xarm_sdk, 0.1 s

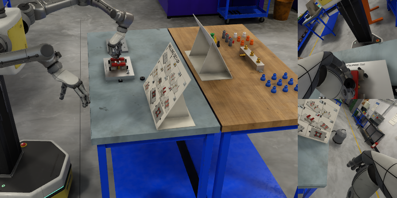R 502 -448 212, 0 0 -100, 94 -34 0, 104, tips 9 -10 133, 25 112 135, 6 113 135, -11 113 131. L 615 248 93, 15 12 -98, 72 67 19, 20, tips 15 -31 134, 26 -68 135, 6 -67 134, -11 -47 60. Base. Camera 843 -1718 1035, -1 84 -54, 100 2 0
right.set_servo_cartesian([502.4, -447.7, 212.4, -179.9, -0.2, 70.0])
right.set_gripper_position(850)
right.move_thumb(8.8, -9.9, 133.1)
right.move_index(24.9, 112.3, 134.9)
right.move_middle(6.5, 112.7, 135.3)
right.move_ring(-11.4, 113.1, 131.3)
left.set_servo_cartesian([614.5, 248.0, 93.3, 169.0, 1.0, 133.0])
left.set_gripper_position(163)
left.move_thumb(15.4, -31.2, 133.8)
left.move_index(26.0, -67.6, 135.0)
left.move_middle(5.8, -67.0, 134.3)
left.move_ring(-10.7, -46.9, 60.1)
base.move(0.0, 0.0, 0.0)

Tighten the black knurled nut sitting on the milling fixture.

right.set_servo_cartesian([502.5, -448.0, 212.4, -179.8, -0.2, 70.0])
left.set_servo_cartesian([613.8, 247.7, 93.5, 168.8, -0.1, 104.5])
left.set_gripper_position(39)
left.move_thumb(16.4, -57.3, 124.8)
left.move_index(23.8, -55.0, 131.1)
left.move_middle(5.8, -56.6, 129.8)
left.move_ring(-10.7, -47.0, 60.1)
base.move(-0.1, 0.0, 0.0)
